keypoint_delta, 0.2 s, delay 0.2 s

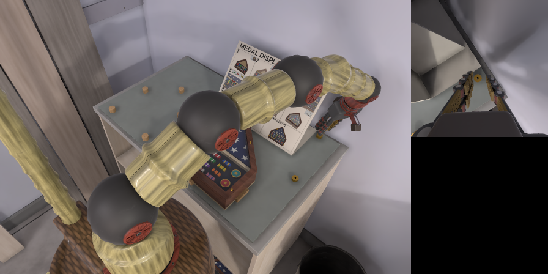R 471 836 805, -8 95 31, 97 0 26, 33. Base. Camera 909, 0 74 67, 100 0 0

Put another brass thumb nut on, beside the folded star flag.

R499502500500500502501499501 B500500500
